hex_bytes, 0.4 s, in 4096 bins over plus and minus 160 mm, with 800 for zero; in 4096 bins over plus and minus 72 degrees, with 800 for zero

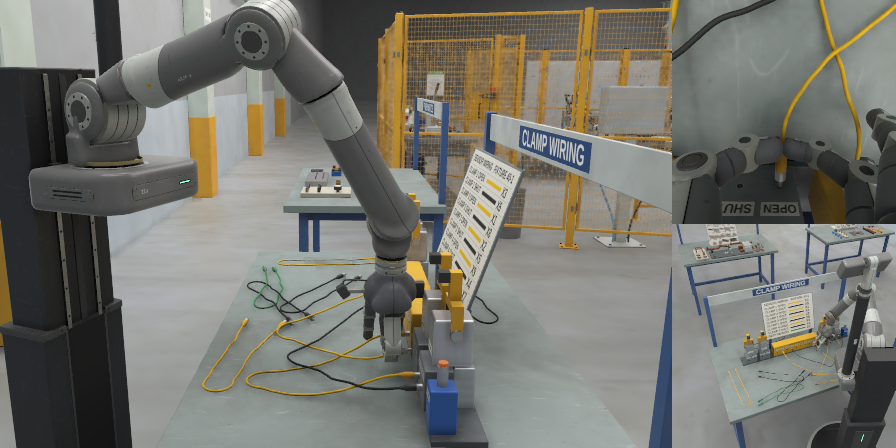R 103 519 1129, 0 100 7, -4 -7 100, 0, tips 0 -13 158, 30 96 176, 0 8 160, -30 97 175. Base. Camera 1409, 0 22 97, 100 0 0

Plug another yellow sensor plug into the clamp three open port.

7C37FD806800800800FFF800800800800800800800800800800800800800800800
